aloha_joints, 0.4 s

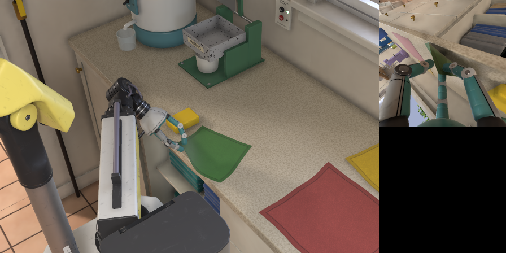R joints 30 4 4 -46 -111 -5, 283 -323 967, -64 -41 -65, 72 -62 -31, 15, tips 0 -28 147, 8 4 146, -8 3 146. Torso joints 647. Camera -737 270 2114, 63 -39 -67, -57 -82 -6
[0.516, 0.004, 0.004, -0.804, -1.931, -0.096, 0.10, 0.000, -0.028, 0.147, 0.008, 0.004, 0.146, -0.008, 0.003, 0.146, 0.647]

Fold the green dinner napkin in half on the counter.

[0.516, 0.006, 0.006, -0.811, -1.930, -0.222, 0.08, 0.000, -0.029, 0.147, 0.006, 0.003, 0.145, -0.005, 0.003, 0.145, 0.647]
